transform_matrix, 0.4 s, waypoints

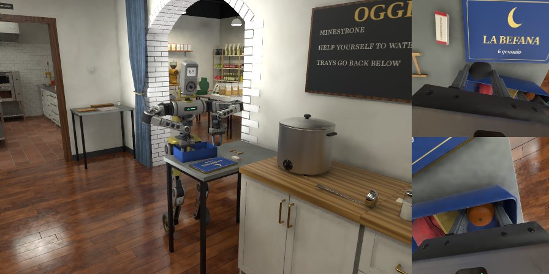R 376 -150 41, 0 0 -100, 2 -100 0, 52. L 461 62 130, 5 1 -100, 3 -100 -1, 47. Base. Camera 2332 -956 743, -87 43 -25, 44 90 0
right matrix: 1.000 0.020 0.002 0.376 0.020 -1.000 -0.002 -0.150 0.002 0.002 -1.000 0.041; gripper: 0.052
left matrix: 0.998 0.026 0.055 0.461 0.026 -1.000 0.008 0.062 0.055 -0.006 -0.998 0.130; gripper: 0.047
base: 0.000 0.000 0.000

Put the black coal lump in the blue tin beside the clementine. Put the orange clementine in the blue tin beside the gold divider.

right matrix: 1.000 0.020 0.004 0.376 0.020 -1.000 -0.001 -0.150 0.004 0.001 -1.000 0.023; gripper: 0.048
left gripper: 0.043
